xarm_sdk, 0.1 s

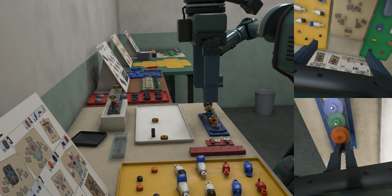R 289 -345 61, 0 0 -100, 100 3 0, 11. L 425 376 305, 0 0 -100, 0 100 0, 110. Base. Camera 514 904 429, 2 -97 -26, -100 -1 -4
right.set_servo_cartesian([289.2, -345.1, 60.6, 179.9, -0.1, 91.6])
right.set_gripper_position(87)
left.set_servo_cartesian([425.5, 375.7, 305.3, 180.0, 0.0, -180.0])
left.set_gripper_position(850)
base.move(0.0, 0.0, 0.0)

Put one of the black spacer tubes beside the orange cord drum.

right.set_servo_cartesian([289.0, -345.1, 59.5, 179.9, -0.1, 91.6])
right.set_gripper_position(195)
left.set_servo_cartesian([425.6, 375.6, 305.2, 180.0, 0.0, -180.0])
base.move(0.1, 0.0, 0.0)
